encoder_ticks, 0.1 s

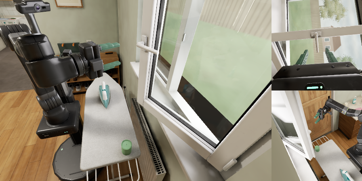R joints -31 17 57 89 85 16, 360 434 1519, -43 90 0, 0 0 100, 60. Torso joints 524. Camera 812 383 1704, -76 22 -62, 25 97 4
1700,2243,2694,3057,3013,2229,60,524

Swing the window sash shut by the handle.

1699,2244,2705,3057,3012,2218,60,542
